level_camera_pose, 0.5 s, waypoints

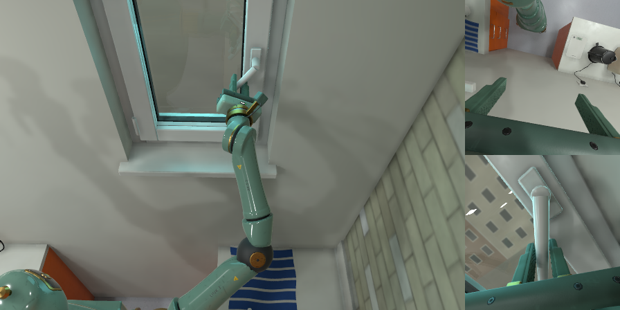R 31 720 798, 1 -1 100, 92 40 0, 21. L -648 798 551, 0 100 0, -100 0 1, 110. Camera 2605, 1 80 60, 100 -2 0
R508680450501499600592540500021 L338700388500600500400500501110

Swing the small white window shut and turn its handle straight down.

R521683450502500600599488498000 L340699388500600500400500501110
